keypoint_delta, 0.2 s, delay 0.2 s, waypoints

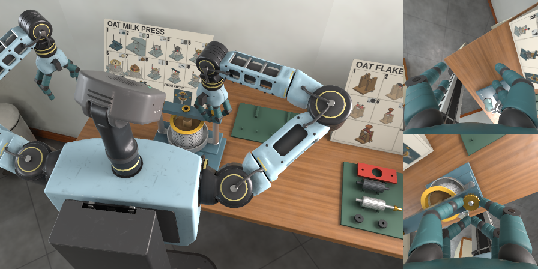R 16 836 703, 0 100 1, 77 1 -64, 22, tips 19 -18 130, 19 20 131, -19 6 126, -19 -5 126. L -455 813 814, 0 100 0, 71 0 70, 84, tips 18 50 131, 19 -50 131, -19 -50 131, -19 50 131. Base. Camera 1083, -1 80 60, 100 2 0

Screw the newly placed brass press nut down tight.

R493500518541499498465499499t500518493i500472487m500487493r500513493 L501500501496500494502499501t500500500i500500501m500500500r500500500 B500500500
